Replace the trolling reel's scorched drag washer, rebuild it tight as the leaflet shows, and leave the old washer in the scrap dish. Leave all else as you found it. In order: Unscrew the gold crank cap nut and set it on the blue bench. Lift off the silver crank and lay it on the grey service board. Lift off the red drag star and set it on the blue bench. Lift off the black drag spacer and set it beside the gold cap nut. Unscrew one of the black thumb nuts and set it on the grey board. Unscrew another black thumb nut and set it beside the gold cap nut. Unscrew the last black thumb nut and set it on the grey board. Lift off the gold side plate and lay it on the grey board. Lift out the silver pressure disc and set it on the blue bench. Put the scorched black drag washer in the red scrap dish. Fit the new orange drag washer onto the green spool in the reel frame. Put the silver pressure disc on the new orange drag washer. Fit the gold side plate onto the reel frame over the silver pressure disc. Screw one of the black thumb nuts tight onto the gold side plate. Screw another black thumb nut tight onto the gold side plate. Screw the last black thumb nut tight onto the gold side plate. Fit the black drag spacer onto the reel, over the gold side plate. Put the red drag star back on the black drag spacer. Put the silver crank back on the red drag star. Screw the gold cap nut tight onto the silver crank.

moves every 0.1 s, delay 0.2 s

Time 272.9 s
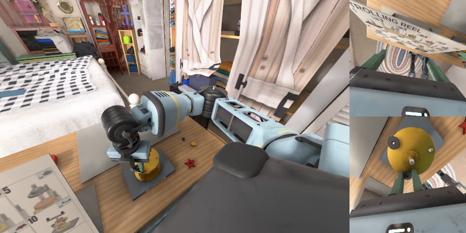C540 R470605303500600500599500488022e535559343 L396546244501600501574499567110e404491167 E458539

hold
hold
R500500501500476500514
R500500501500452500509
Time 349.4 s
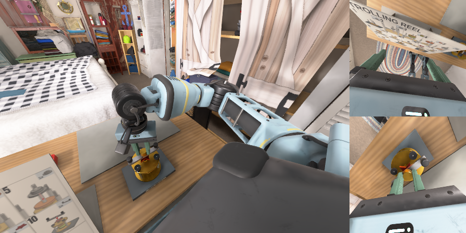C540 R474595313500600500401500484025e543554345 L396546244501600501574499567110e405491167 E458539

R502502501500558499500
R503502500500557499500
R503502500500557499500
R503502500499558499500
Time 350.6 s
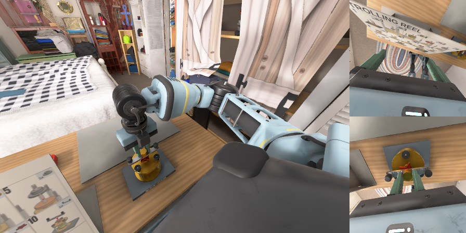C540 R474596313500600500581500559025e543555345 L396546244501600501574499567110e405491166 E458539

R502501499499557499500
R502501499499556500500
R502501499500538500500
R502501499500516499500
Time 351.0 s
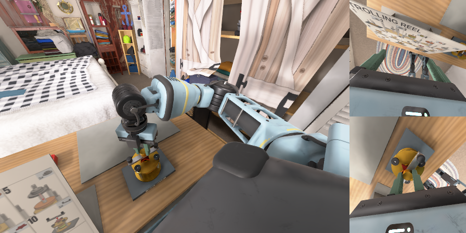C540 R474596313500600500597500477025e543555345 L396546244501600501574499567110e404491166 E458539

hold
hold
R500500500500500500500
hold
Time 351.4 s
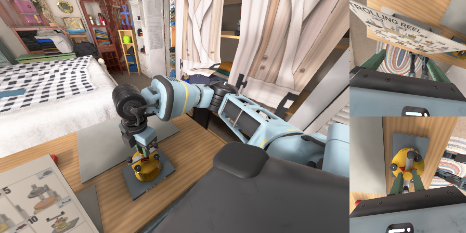C540 R474596313500600500584500446025e543555345 L396546244501600501574499567110e404491166 E458539

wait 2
R501500500500497500515
R501500499500477499509
R501501499500456499500
R500501500500446500500
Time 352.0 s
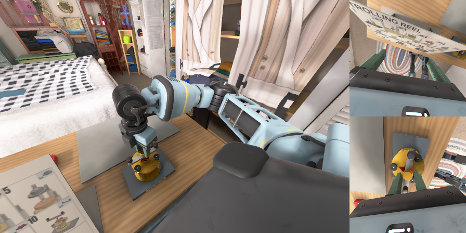C540 R474596313500600500588500452038e543555345 L396546244501600501574499567110e404491167 E458539

R500500500500444500500
R500500500500443500500
R500500500500443500500
R500500500500443500500e500497500
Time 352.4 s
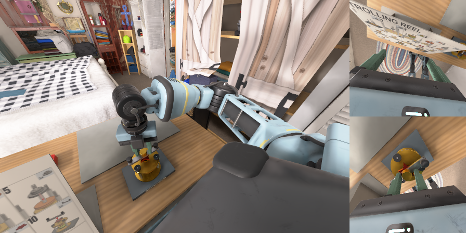C540 R474596313501600500595499530034e542556345 L396546244501600501574499567110e404491166 E458539

R500499500500444500500
R500499500500444500500
R500500500500444500500
R500500500500444500500
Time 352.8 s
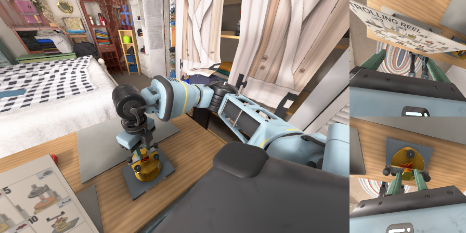C540 R474596313501600500540500592034e542555345 L396546244501600501574499567110e404491167 E458539

R500500500500444500500
R500500500500443500500e502497501
R500500500500443500500
R500500500500444500500
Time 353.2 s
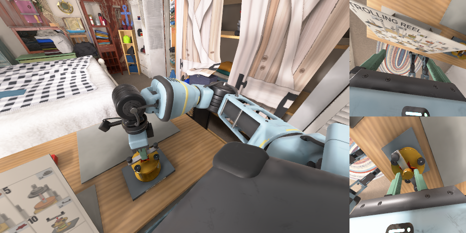C540 R474596313501600500457501590034e542556345 L396546244501600501574499567110e404491167 E458539

R500500500500444500500
R500500500500444500500
R500500500500443500500
R500500500500443500500
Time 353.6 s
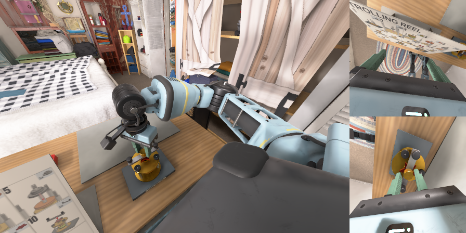C540 R474596313501600500404501527034e542555345 L396546244501600501574499567110e404491167 E458539

R500500500500444500500e502497501
R500500500500444500500
R500500500500443500500
R500500500500446500500
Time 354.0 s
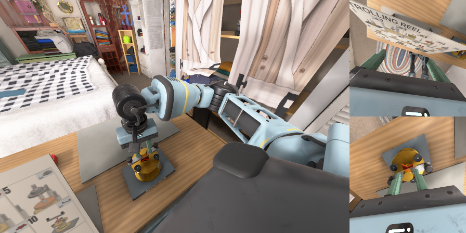C540 R474596313500600500411500454034e543555345 L396546244501600501574499567110e404491167 E458539

R500500500500465500500
R500500500500487500486
hold
hold
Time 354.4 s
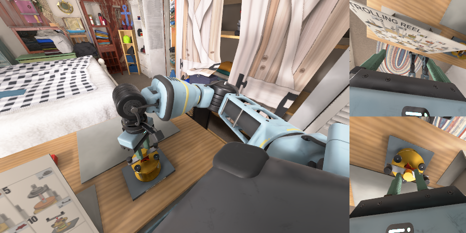C540 R474595313500600499465500406031e543555345 L396546244501600501574499567110e404491166 E458539

R500500500500500500500
R500500500500502500492
R500500500500521500500
R500500500500544500500
R500500501500555500500e500497500
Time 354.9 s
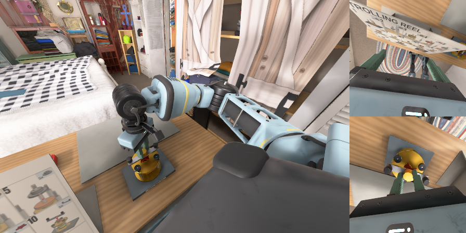C540 R474595313500600499461500408025e543555345 L396546244501600501574499567110e404491166 E458539

R500500501500556500500
R501500501500557500500
R501500501500557500500
R501500501500556500500
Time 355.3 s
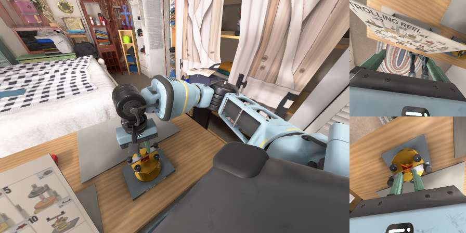C540 R474596313500600500411500455025e543555345 L396546244501600501574499567110e404491167 E458539

R502500501500556500500
R502500501500557500500e503498501
R502500501500557500500
R503500501500556500500
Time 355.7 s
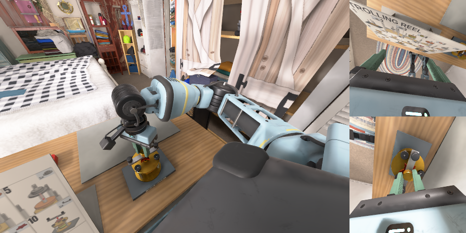C540 R474596313500600500407500538025e542555345 L396546244501600501574499567110e405491167 E458539

R503500501500557499500
R503500501499557499500
R504500500499557499500e503498501
R504500500499556499500
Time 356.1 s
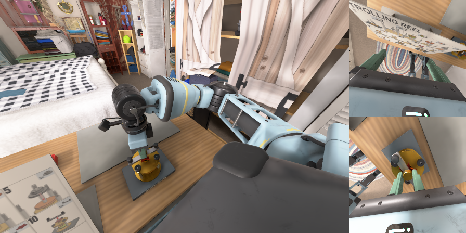C540 R474596313500600500478500598025e543555345 L396546244501600501574499567110e405491167 E458539

R504500500499556499500
R504500499499556499500
R503500499499557499500
R503500499499556499500
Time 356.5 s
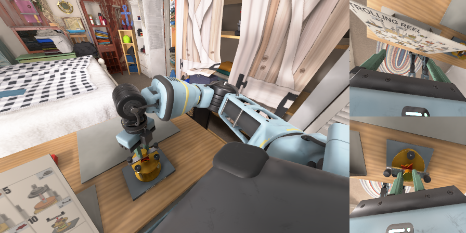C540 R474596313499600500559500581025e543555345 L396546244501600501574499567110e405491166 E458539

R503500498499556499500e500500500
R503500498499556500500
R502500498499557500500
R502500498499555500500e500499500
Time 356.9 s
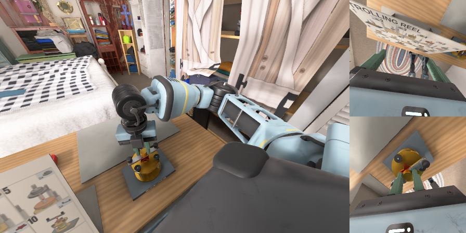C540 R474596313500600500600500508025e543556345 L396546244501600501574499567110e405491166 E458539

R502500498499537500500
R501500498499515500500
hold
hold
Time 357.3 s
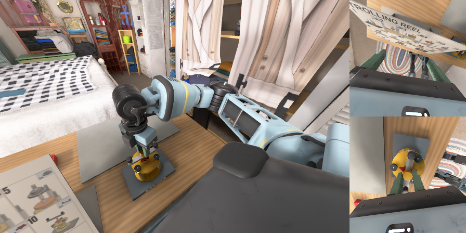C540 R474596313500600500584500446025e543555345 L396546244501600501574499567110e405491166 E458539

R500500500500500500500
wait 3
R500500499500496500514
R501500499499478500509
R501500499499460499500
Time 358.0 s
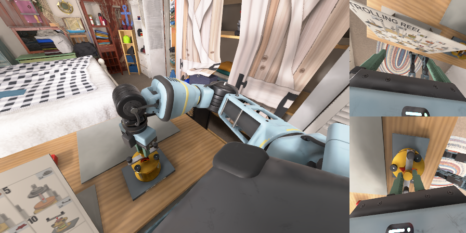C540 R474596313500600500583500445025e543555345 L396546244501600501574499567110e404491166 E458539

R500500500500450500500
R499500500501446500500
R500500500501444500500
R500500500500443500500
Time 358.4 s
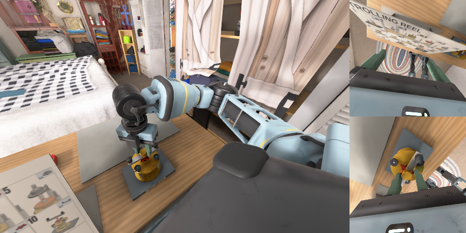C540 R474596313501600499600499493034e543556345 L396546244501600501574499567110e404491166 E458539

R500500500500443500500e502497501
R500500500500444500500
R500500500500444500500
R500500500500443500500
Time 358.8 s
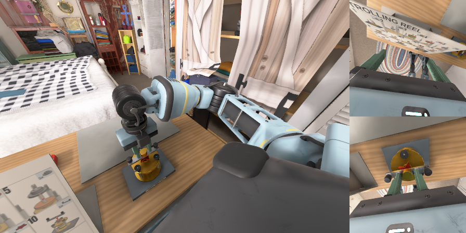C540 R474596313501600500571500570034e542555345 L396546244501600501574499567110e404491166 E458539

R500500500500443500500
R500500500500444500500
R500500500500444500500
R500500500500444500500e500497500
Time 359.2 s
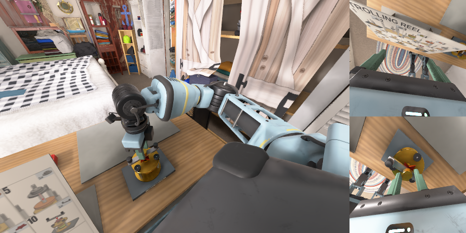C540 R474596313501600500494500600034e542555345 L396546244501600501574499567110e404491166 E458539

R500500500500443500500
R500500500500443500500
R500500500500444500500
R500500500500444500500
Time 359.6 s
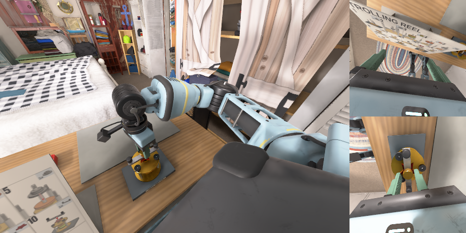C540 R474596313501600500428501569034e543555345 L396546244501600501574499567110e404491166 E458539

R500500500500444500500
R500500500500443500500e500497500
R500500500500443500500
R500500500500444500500
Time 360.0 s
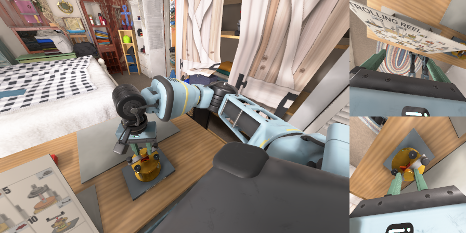C540 R474596313501600500402500480034e543556345 L396546244501600501574499567110e404491167 E458539

R500500500500444500500
R500500500500458500500
R500500500500481500486
hold
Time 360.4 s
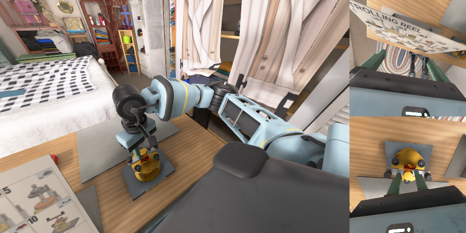C540 R474596313500600499451500413034e543555345 L396546244501600501574499567110e404491167 E458539

hold
hold
hold
R500500501500515500493
R500500501500538500500
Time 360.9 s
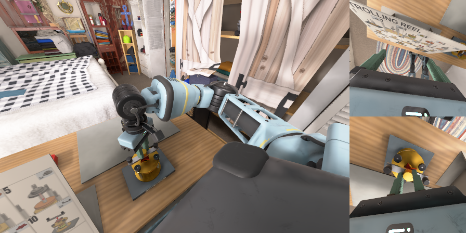C540 R474596313500600499466499406025e543555345 L396546244501600501574499567110e404491167 E458539

R500500501500553500500e502497501
R500500501500557500500
R501500501500557500504
R501500501500557500500
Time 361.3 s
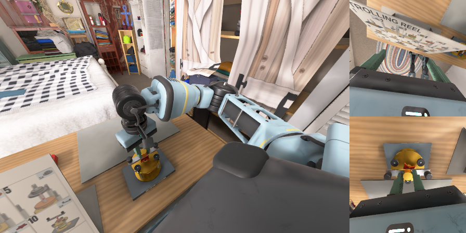C540 R474596313500600499434500425025e543555345 L396546244501600501574499567110e404491167 E458539

R501500501500557500500
R501500502500557500500
R502500502500558500500e501498500
R502500501500557500500
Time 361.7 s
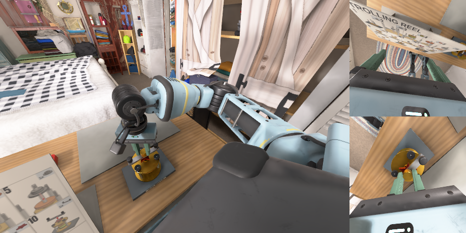C540 R474596313500600500401500510025e543555345 L396546244501600501574499567110e405491167 E458539

R502500501500557500500
R503500501500557499500
R503500501500557499500
R503500501500558499500e500498500
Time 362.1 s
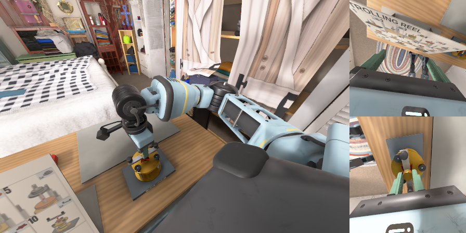C540 R474596313500600500434500575025e543555345 L396546244501600501574499567110e405491167 E458539

R503500500500557499500
R503500500499557499500
R503500500499557499500
R503500500499558499500
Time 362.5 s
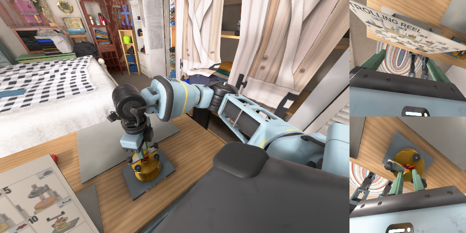C540 R474596313500600500514500599025e543555345 L396546244501600501574499567110e405491167 E458539

R503500499500557500500e500498500
R502500499500557500500
R502500499499557499500
R502500499499557500500
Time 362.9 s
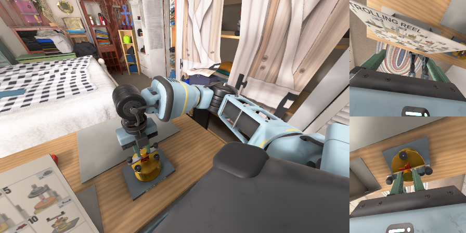C540 R474596313500600500589500546025e543556345 L396546244501600501574499567110e405491166 E458539

R502500499499557500500
R502500499499544500500e501498500
R501500499499521500500
hold
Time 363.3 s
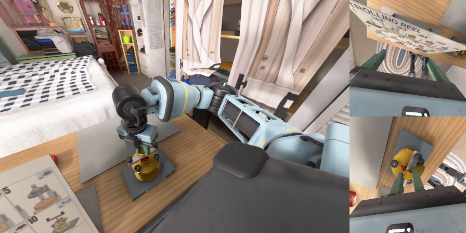C540 R474596313500600500593500462025e543556345 L396546244501600501574499567110e405491166 E458539

hold
hold
R501500499500477500514
R501500499500453500509
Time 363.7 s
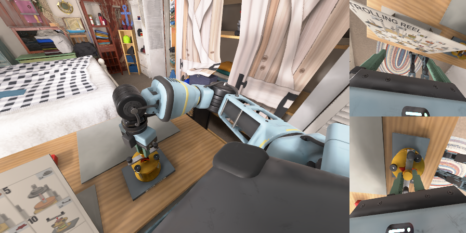C540 R474596313500600500584500446025e543556345 L396546244501600501574499567110e404491166 E458539

R501500500500444500500
R500500500500443500500
R499500500500443500500
R500500500501443500500
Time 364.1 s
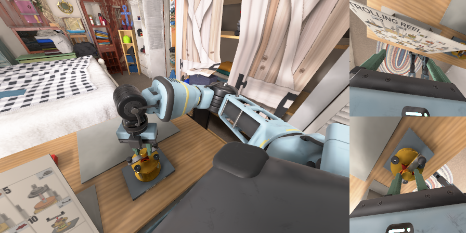C540 R474596313500600500600500499034e543556345 L396546244501600501574499567110e404491167 E458539

R500500500501443500500e499496500
R500500500500443500500
R500500500500443500500
R500500500500443500500
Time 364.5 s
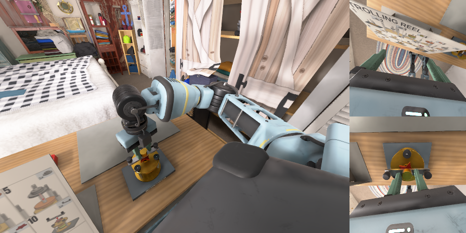C540 R474596313500600500566500575034e543556345 L396546244501600501574499567110e404491167 E458539

R500500500500443500500
R500500500500444500500
R500500500500444500500
R500500500500443500500e502497501
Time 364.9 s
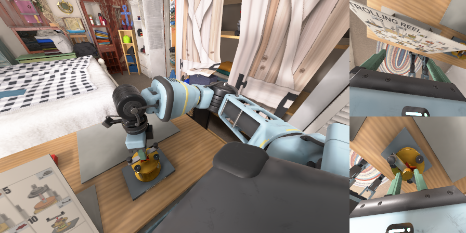C540 R474596313501600499475501597034e543556345 L396546244501600501574499567110e404491167 E458539

R500500500500443500500
R500500500500443500500
R500500500500443500500
R500500500500443500500
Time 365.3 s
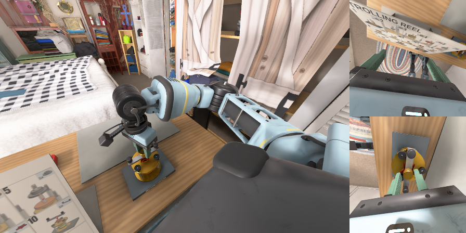C540 R474596313501600500410501544034e543555345 L396546244501600501574499567110e404491167 E458539

R500500500500443500500
R500500500500443500500
R500500500500443500500e501496501
R500500500500447500500
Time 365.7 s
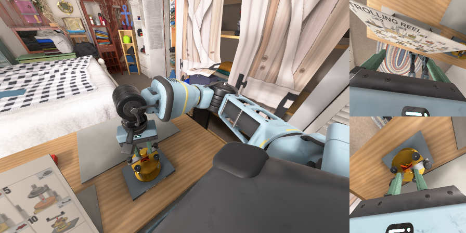C540 R474596313501600499408500460034e543556345 L396546244501600501574499567110e404491167 E458539

R500499500500468500500
R500499500500489500474
R500500500500498500500
hold
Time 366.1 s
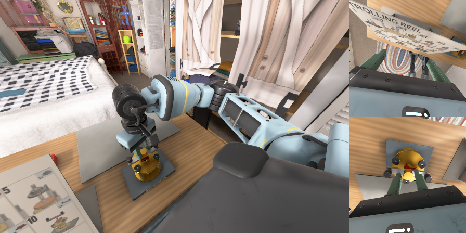C540 R474596313501600499448500415034e543554345 L396546244501600501574499567110e405491166 E458539

hold
R500501501500504500500
R500501501500524500500
R500501501500546500500
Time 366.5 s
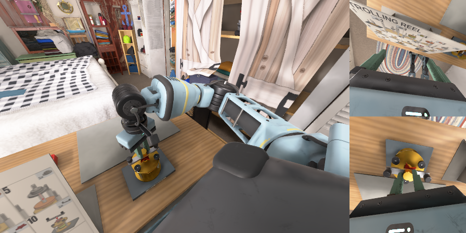C540 R474596313501600499448500415025e543554345 L396546244501600501574499567110e405491166 E458539

R501501501500556500500
R501501501500557500500
R501501501500557500500e501498500
R501501502500558500500
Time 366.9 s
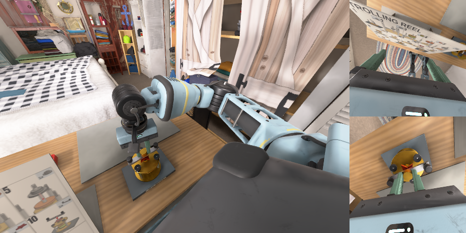C540 R474596313500600500406500465024e543555345 L396546244501600501574499567110e405491167 E458539

R501501502500558500500
R502501502500558500500
R502501502500558500500
R502501501500558500500
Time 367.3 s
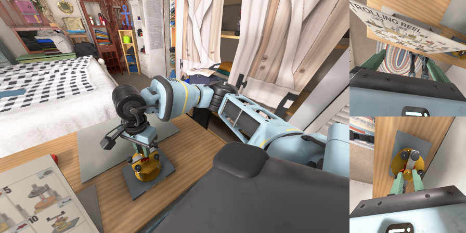C540 R474596313500600500412500548024e543555345 L396546244501600501574499567110e405491167 E458539

R502501501500558499500e502498501
R503501501500558499500
R503501501499558499500
R503501500499558499500
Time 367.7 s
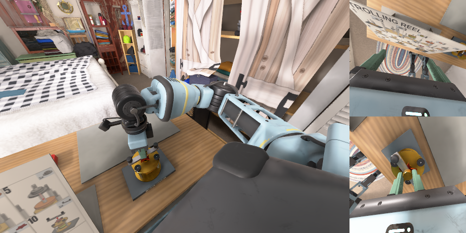C540 R474596313500600500469500595024e543555345 L396546244501600501574499567110e405491167 E458539

R503501500499557499500
R503501500499557499500
R503501500499558499500e501499500
R503501499499558500500
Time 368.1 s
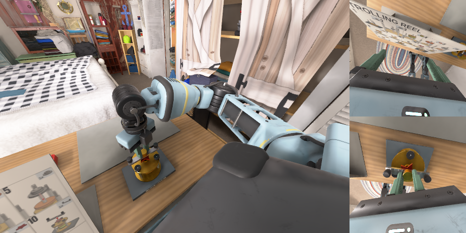C540 R474596313500600500561500579024e543556345 L396546244501600501574499567110e405491166 E458539

R502501499499558500500
R502501499499558500500
R502501499499558499500
R502501500499555499500e500498500
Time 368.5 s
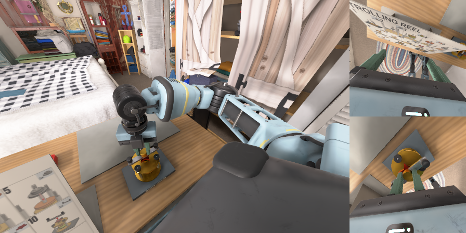C540 R474596313500600500600500506025e543556345 L396546244501600501574499567110e404491166 E458539

R502501500500536499500
hold
hold
hold
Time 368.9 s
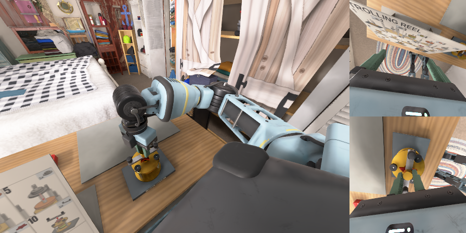C540 R474596313500600500585500448025e543556345 L396546244501600501574499567110e404491167 E458539

R500500500500500500500
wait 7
R500500500500500500514
R500500500500500500511
hold
hold
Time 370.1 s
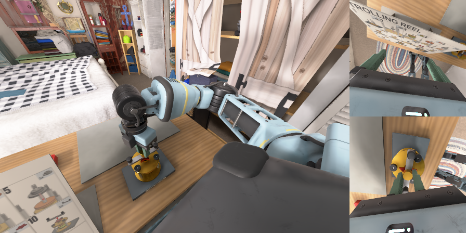C540 R474596313500600500585500447032e542556345 L396546244501600501574499567110e404491167 E458539

R500498500
R501492500500501500500e501489501
R501484500500499500500e501480501
R502473499500490500500e502472501
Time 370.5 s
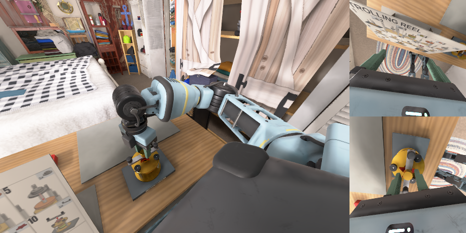C540 R474596313500600500585500447035e542556345 L396546244501600501574499567110e404491167 E458539

R507466499500479500505e507468501
R523469498500470500500
R539477497500465500507
R548487497500465499500
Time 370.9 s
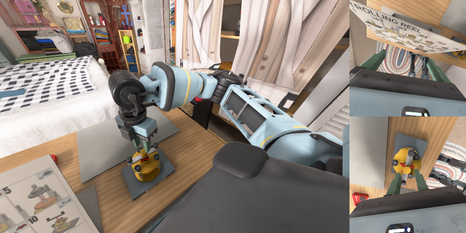C540 R476585313500600500592500460040e544544346 L396547244501600501574499567110e404491167 E458539

R550494497500467499506
R551497497500468500500
R550497496500469500505
R546498496500473499500
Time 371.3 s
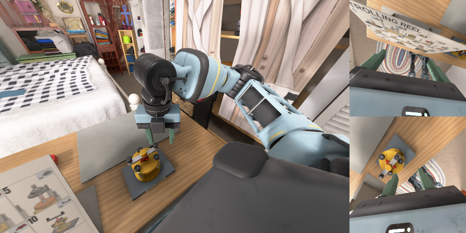C540 R495578312500600500599500511053e560543347 L396546244501600501574499567110e404491166 E458539

R538499497499477499500
R528499498499483499500
R518499499500489499500
R508500500
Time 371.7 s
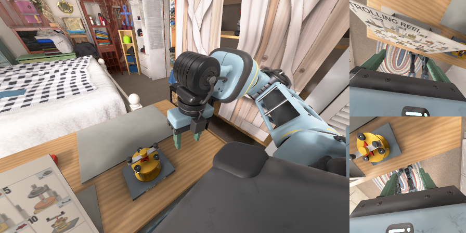C540 R514577310500600500586500550058e580544344 L396546244501600501574499567110e404491167 E458539

R502500500500499500505
hold
hold
R500500500500500500497
